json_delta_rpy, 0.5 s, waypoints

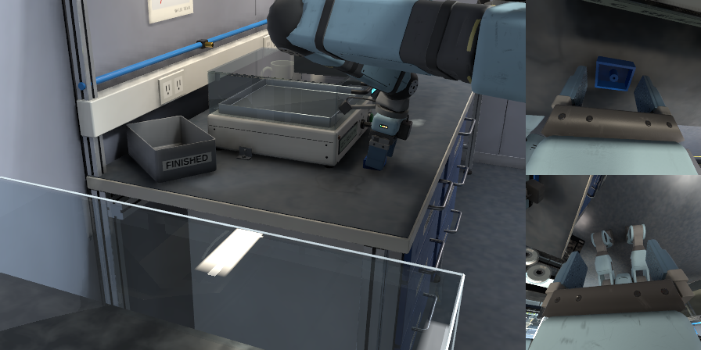R 510 -19 250, 0 0 -100, 0 -100 0, 94. L 632 170 25, 11 11 -99, 69 -72 0, 76. Camera -410 851 499, 86 -33 -39, -36 -93 0

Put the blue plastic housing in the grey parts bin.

{"right": {"position": {"x": 0.0, "y": -0.1, "z": 0.0}}, "left": {"position": {"x": 0.7, "y": 0.4, "z": 0.7}, "grip": 0.41}}
